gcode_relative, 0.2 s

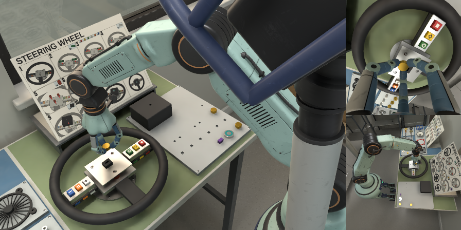R 519 168 115, 0 0 -100, -99 13 0, 19, tips 0 -18 146, 15 9 146, -15 8 147. Base. Camera -84 494 823, 51 -53 -68, -75 -66 -5

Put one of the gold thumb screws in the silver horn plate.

G91 G1 X2.9 Y24.4 Z-1.1 A-0.1 B0.0 C7.1 S4.3
